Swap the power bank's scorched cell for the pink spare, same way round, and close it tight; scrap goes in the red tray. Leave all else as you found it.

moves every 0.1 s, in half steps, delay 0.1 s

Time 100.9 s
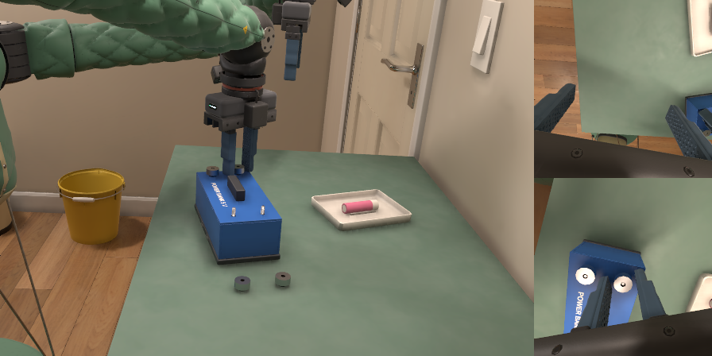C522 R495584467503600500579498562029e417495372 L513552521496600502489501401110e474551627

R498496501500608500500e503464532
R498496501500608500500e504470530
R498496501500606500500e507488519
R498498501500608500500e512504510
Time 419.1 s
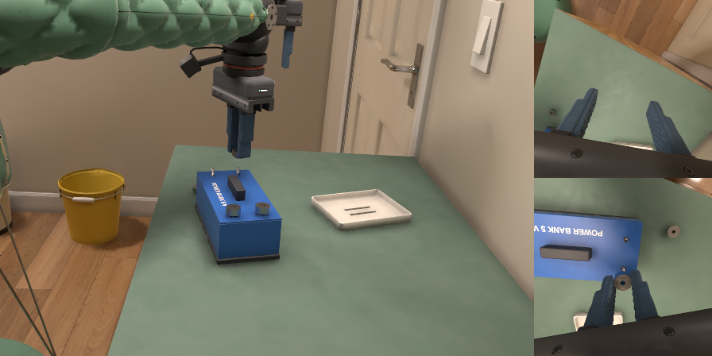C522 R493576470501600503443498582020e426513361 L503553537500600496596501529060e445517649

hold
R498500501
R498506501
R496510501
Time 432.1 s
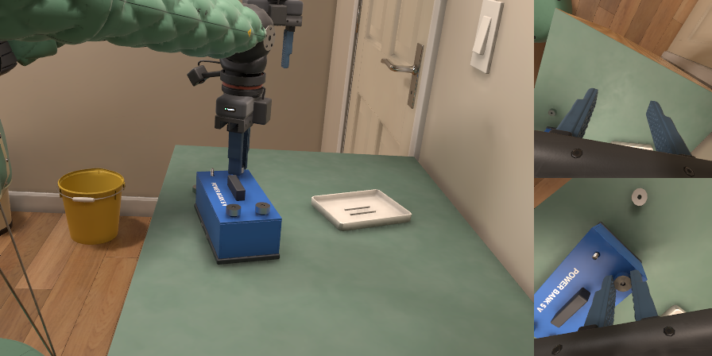C522 R495583469503600501535498594019e425505364 L503553537500600496596501529060e445518649

R500496500500606500500e503470520
R500496500498606501500e502470524
R498496501498606501500e503470526
R499496502498606499500e501466527
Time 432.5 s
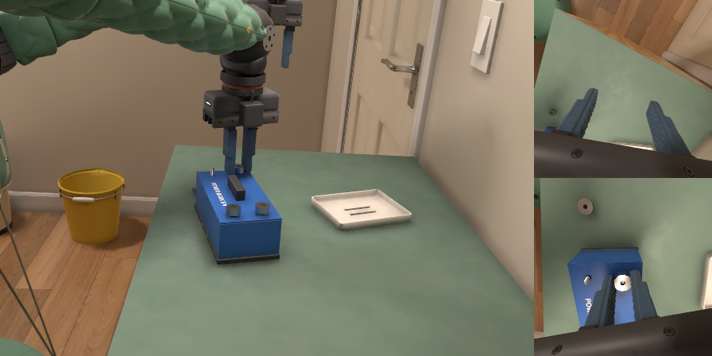C522 R495583467502600499592498540019e423498367 L503553537500600496596501529060e445517649

R499496502498606499500
R499496502500604500504
R501496502500606500500
R501496502500608500500
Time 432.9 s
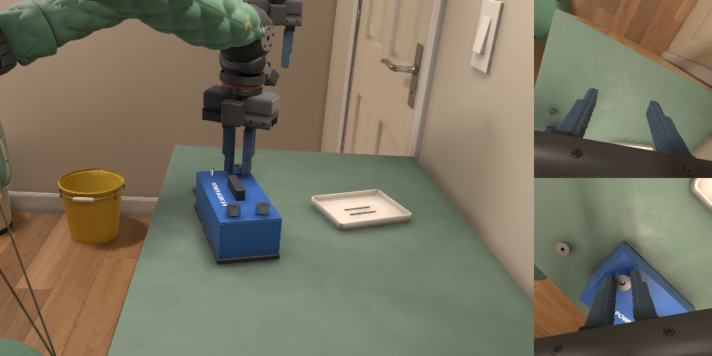C522 R493583466500600497592499462019e420490371 L503553537500600496596501529060e445518649

R501496502499606498500
R501496502499606498500
R501496502498608501500
R501496502498608501500
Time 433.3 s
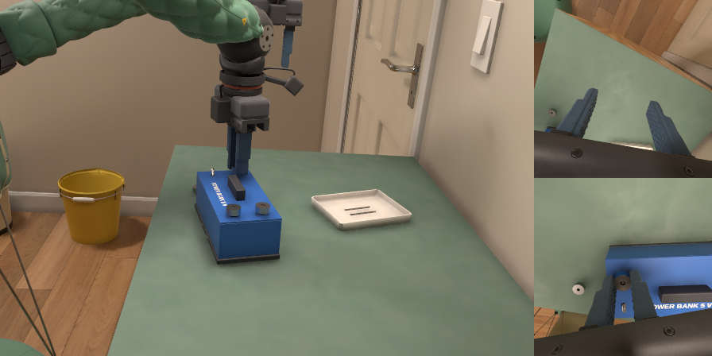C522 R491583466498600498538499407019e417480378 L503553537500600496596501529060e445518649

R501496502498608499500
R501496502499604498500
R500496500499602498500e507478533
R500496500498598499500e514498513
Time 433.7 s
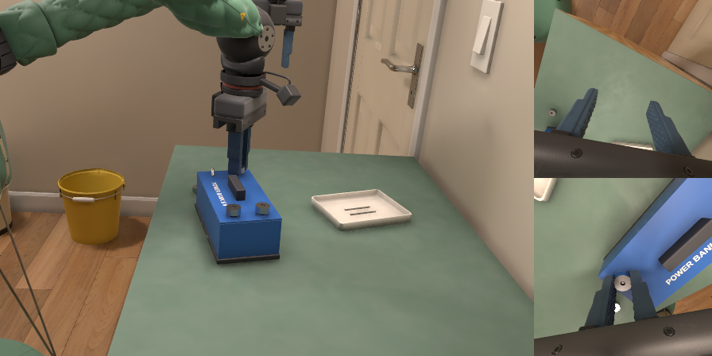C522 R490583468497600500451498413019e414467389 L503553537500600496596501529060e445518649

R500496500498596499500e515502510
R500496500500594500500e516508504
R498496501500596500500e515508502
R498496501498596499500e513502511
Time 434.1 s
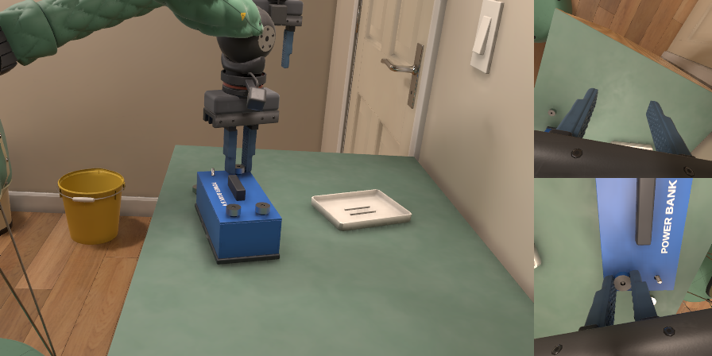C522 R491583470497600502409498458019e414468389 L503553537500600496596501529060e445518649

R498496501498590499500e513496517
R498496501500572500500e515508502
R498496501500548500500e520520490
R498496499500522500500e519518493
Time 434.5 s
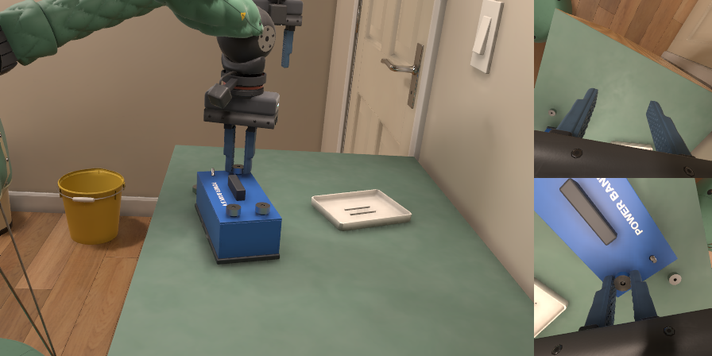C522 R492583471498600503402498520019e414468389 L503553537500600496596501529060e445517649

Re517510502
hold
hold
R498496501498500501515
R496496499498500501510
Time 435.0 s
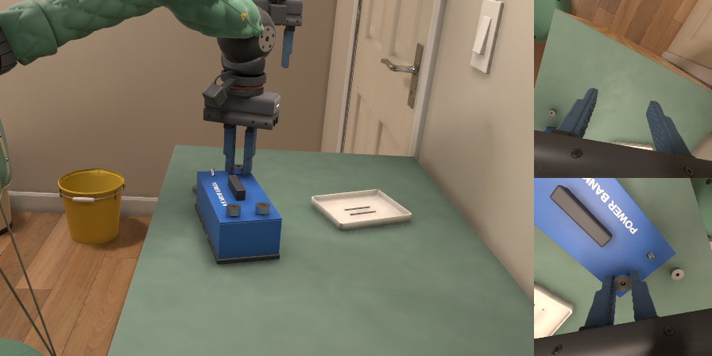C522 R492583471498600503403498523019e414468388 L503553537500600496596501529060e445517649

hold
R498496501
R499496502
hold
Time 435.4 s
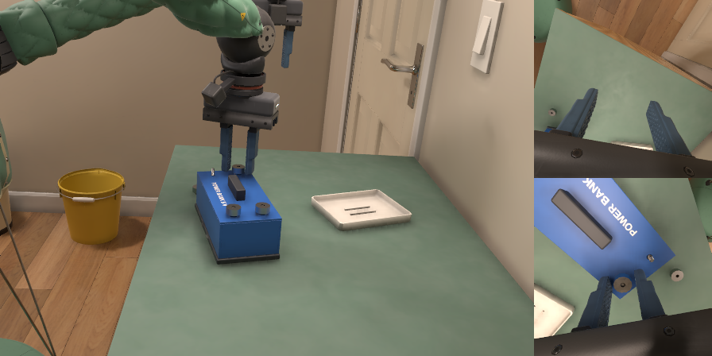C522 R492583470498600503403498523029e414468388 L503553537500600496596501529060e445517649

hold
hold
R499498502500488500500e521526486
R499498502500468500500e531562454
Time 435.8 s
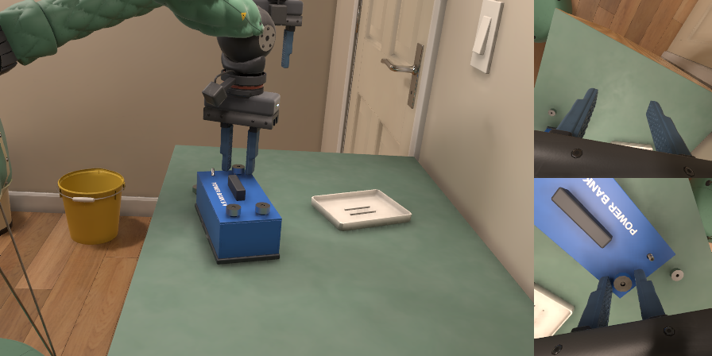C522 R492583470498600503403498523029e414468388 L503553537500600496596501529060e445517649

R498498501500444500500e539592431
R499498498500420500500e538588440
R498498499500402500500e531566461
R497496503500398500500e524550475
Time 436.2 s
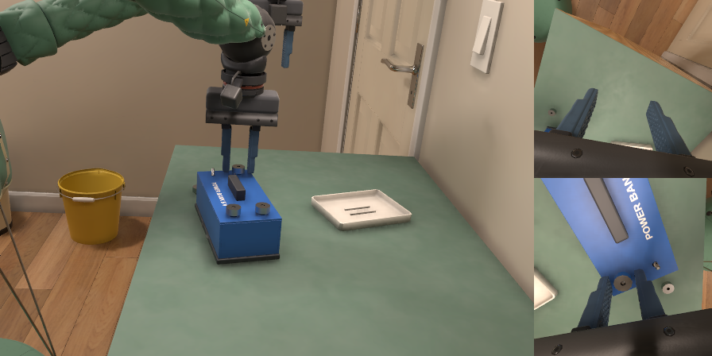C522 R491583470497600502402498483029e419483376 L503553537500600496596501529060e445517649

R497496505500394500500e523546479
R499498502500394500500e524546481
R498498501500394500500e522542484
R498498501500394500500e521540486
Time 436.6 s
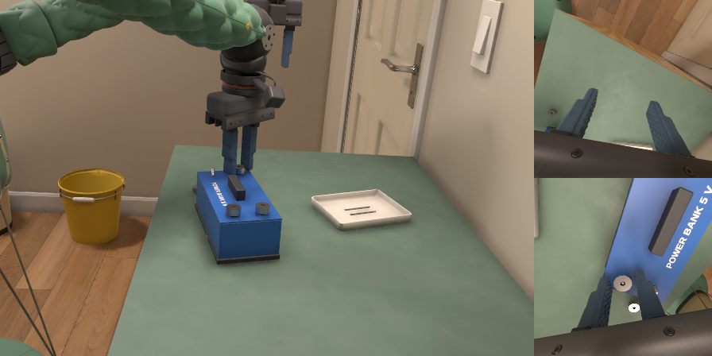C522 R491583468497600499442498418029e421493370 L503553537500600496596501529060e445517649

R497496503500396500500e519530493
R497496503500400500500e515518500
R497496503500400500500
R499498502500400500500
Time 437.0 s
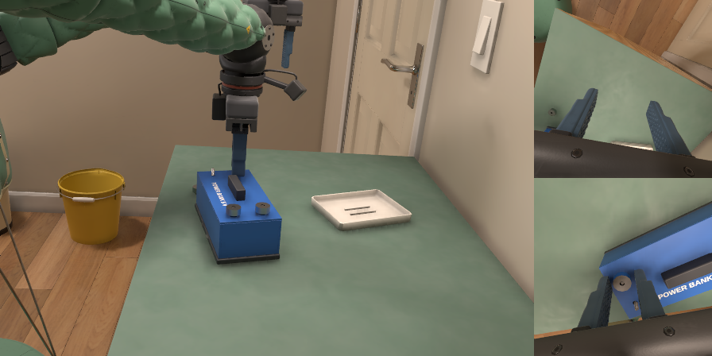C522 R491583466498600498517498401029e423499367 L503553537500600496596501529060e445517649

R499498502500396500500e521534492
R498498501500392500500e521536492
R498498501500394500500e517532495
R499496502500392500500e518530497
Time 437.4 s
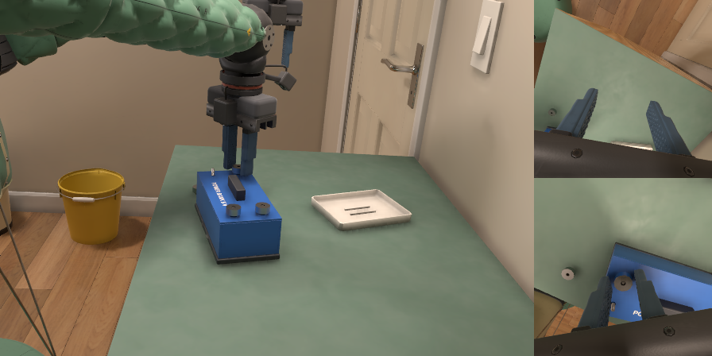C522 R493583466500600497581498441029e425504364 L503553537500600496596501529060e445517649

R497496503500392500500e518530497
R498494501500396500500e516528498
R498496501500394500500e516528498
R498498501499394498500e516526498
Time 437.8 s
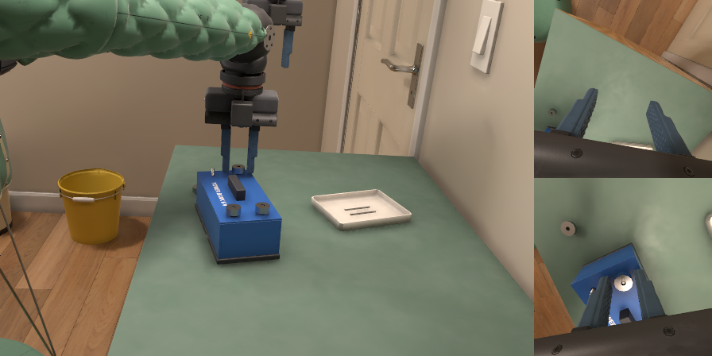C522 R494583467502600498598498518029e426510362 L503553537500600496596501529060e445518649

R497498503499396498500e516524500
R497496503500394500500e516526500
R499498502500394500500e515524502
R501498502500394500500e515522502
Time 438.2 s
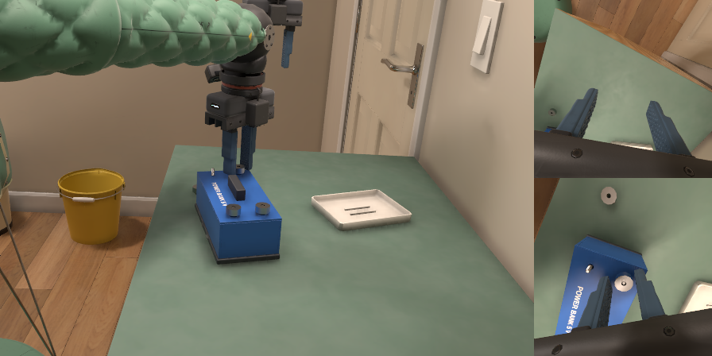C522 R495583468503600500556498583029e428515360 L503553537500600496596501529060e445517649

R498498501500394500500e515524502
R498496501500394500500e515522500
R497496503500400500500e513516503
R497496503500418500500e507490511
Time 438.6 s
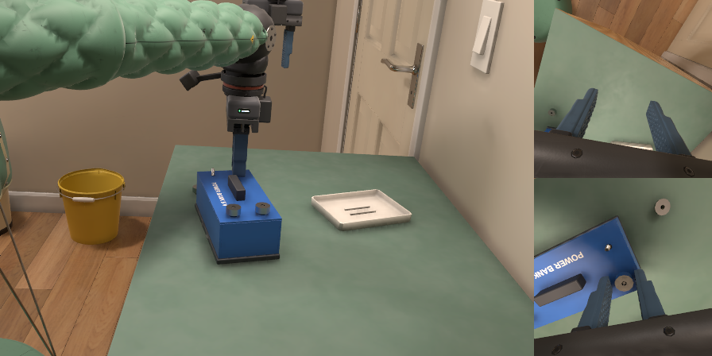C522 R494583470502600502480498598029e429519360 L503553537500600496596501529060e445517649

R497498503500442500500e500470515
R499496502500468500500e501476512
hold
hold
